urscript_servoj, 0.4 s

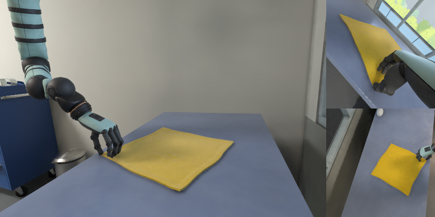R joints 35 -28 109 -41 -46 -11, 259 2 756, 1 0 -100, 97 26 1, 34, tips 15 22 124, 23 71 125, 5 71 125, -13 70 122, -33 71 110. Torso joints 353. Base. Camera 642 -439 993, -37 91 -19, 93 37 -7
servoj([0.6025, -0.4964, 1.9004, -0.7204, -0.8011, -0.1872])
rq_move(164)
set_thumb([0.015, 0.022, 0.124])
set_index([0.023, 0.071, 0.125])
set_middle([0.005, 0.071, 0.125])
set_ring([-0.013, 0.070, 0.122])
set_little([-0.033, 0.071, 0.110])
set_torso([0.353])
set_base([0.000, 0.000, 0.0000])

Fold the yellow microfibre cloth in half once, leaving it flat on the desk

servoj([0.5600, -0.4847, 1.8927, -0.6856, -0.8046, -0.1749])
rq_move(221)
set_thumb([0.016, 0.037, 0.121])
set_index([0.022, 0.062, 0.124])
set_middle([0.005, 0.066, 0.124])
set_ring([-0.013, 0.065, 0.122])
set_little([-0.032, 0.065, 0.110])
